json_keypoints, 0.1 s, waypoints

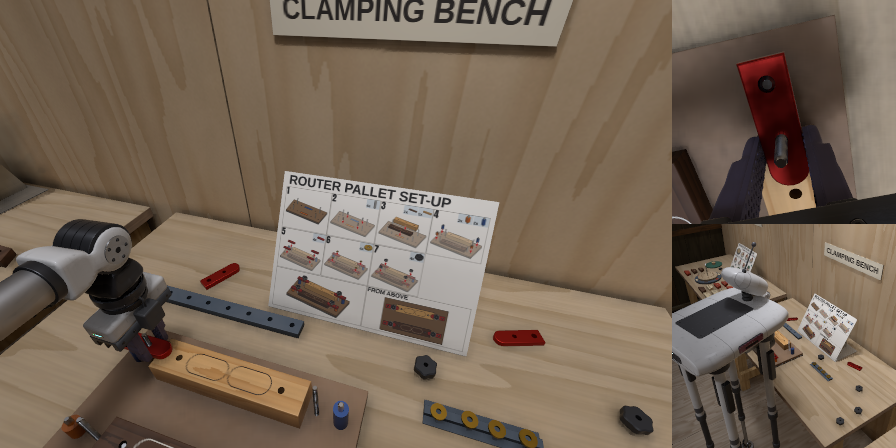R 580 316 83, 1 0 -100, 96 -28 0, 30. Base. Head 0 37. Camera 257 0 582, 80 0 -60, 0 -100 0
{"arm": {"points": [579.3, 315.8, 202.9, 556.2, 323.1, 82.8, 603.8, 309.3, 83.0]}, "base": [0.0, 0.0, 0.000], "head": [0.000, 0.640]}

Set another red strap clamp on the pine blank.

{"arm": {"points": [578.3, 315.8, 202.1, 545.8, 326.0, 81.8, 613.6, 306.4, 82.5]}, "base": [-0.2, 0.3, 0.000], "head": [-0.015, 0.639]}
